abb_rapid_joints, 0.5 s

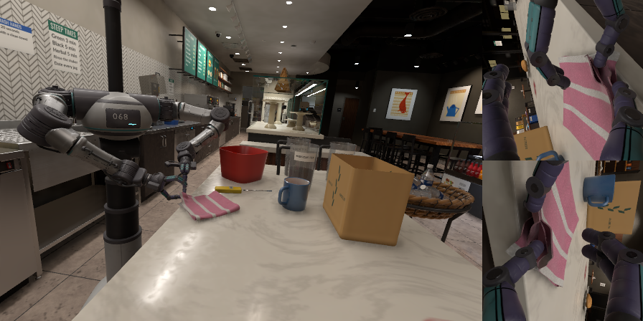R joints 81 10 55 88 -44 28 -44, 379 109 912, 47 83 -31, 15 26 95, 30, tips 0 -21 96, 8 20 97, -8 20 97. L joints 88 55 49 128 -26 51 -67, 365 123 937, 84 -40 -38, -34 17 -93, 82, tips 0 47 97, 8 -47 98, -8 -47 98. Torso joints 368. Camera 1007 -164 1176, -76 61 -22, 61 79 8
T_ROB_R: MoveAbsJ [80.9,10.3,55.5,88.2,-44.5,27.7,-44.1], vmax, fine, tool0;
T_ROB_R: g_MoveTo 29.8;
T_ROB_R: Set_thumb [0.0,-20.8,96.0];
T_ROB_R: Set_index [7.6,20.3,96.6];
T_ROB_R: Set_middle [-7.6,20.2,96.6];
T_ROB_L: MoveAbsJ [88.1,54.8,49.3,127.8,-25.6,50.8,-67.3], vmax, fine, tool0;
T_ROB_L: g_MoveTo 82.4;
T_ROB_L: Set_thumb [0.0,46.8,97.3];
T_ROB_L: Set_index [7.6,-46.9,97.8];
T_ROB_L: Set_middle [-7.6,-46.9,97.9];
Set_torso [368.5];

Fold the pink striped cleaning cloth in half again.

T_ROB_R: MoveAbsJ [79.7,10.5,57.1,86.9,-45.0,26.1,-44.9], vmax, fine, tool0;
T_ROB_R: g_MoveTo 28.3;
T_ROB_R: Set_thumb [0.0,-19.8,96.0];
T_ROB_R: Set_index [7.6,19.3,96.6];
T_ROB_R: Set_middle [-7.6,19.2,96.6];
T_ROB_L: MoveAbsJ [85.6,58.2,48.2,132.1,-28.0,58.9,-67.4], vmax, fine, tool0;
T_ROB_L: g_MoveTo 69.6;
T_ROB_L: Set_thumb [0.0,41.7,96.5];
T_ROB_L: Set_index [7.6,-38.6,96.9];
T_ROB_L: Set_middle [-7.6,-39.2,96.7];
Set_torso [367.0];
